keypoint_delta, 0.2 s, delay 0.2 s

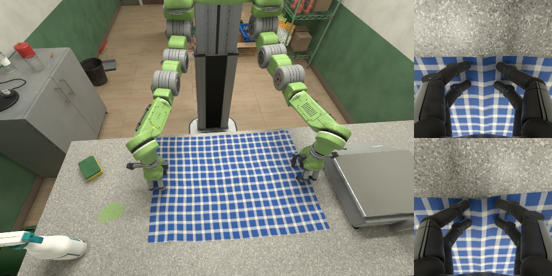R -191 726 309, 0 100 0, -7 0 100, 40, tips 18 -28 146, 18 28 147, -18 28 147, -18 -28 147. L 395 726 347, 0 100 0, 6 0 -100, 40, tips 18 28 147, 18 -28 147, -18 -28 146, -18 27 146. Camera 741, 0 81 58, 100 0 0

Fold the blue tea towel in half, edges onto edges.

R501503500500500494499500503t500500500i500500500m500501500r500500500 L500503501501500494501500503i500500500m500500500r500500500
